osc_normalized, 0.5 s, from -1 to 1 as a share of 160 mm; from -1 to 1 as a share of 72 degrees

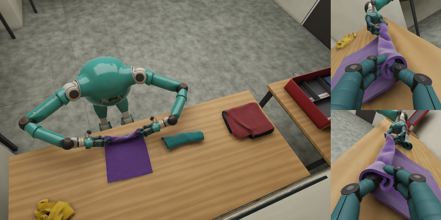R 468 -106 854, 8 95 -31, 86 9 50, 0, tips 0 -9 145, 12 3 146, -12 5 147. L 487 107 854, -8 -95 -31, -84 23 -49, 0, tips 0 11 146, 12 -5 146, -12 -6 147. Base. Camera 1116 -74 2130, -48 27 -83, 37 92 8

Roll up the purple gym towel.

[0.023, -0.001, -0.001, 0.020, 0.264, -0.083, 1.00, 0.000, 0.000, 0.000, 0.000, 0.000, 0.000, 0.000, 0.000, 0.000, 0.019, -0.001, -0.001, 0.023, 0.261, 0.083, 1.00, 0.000, 0.000, 0.000, 0.000, 0.000, 0.000, 0.000, 0.000, 0.000, 0.000, 0.000, 0.000]
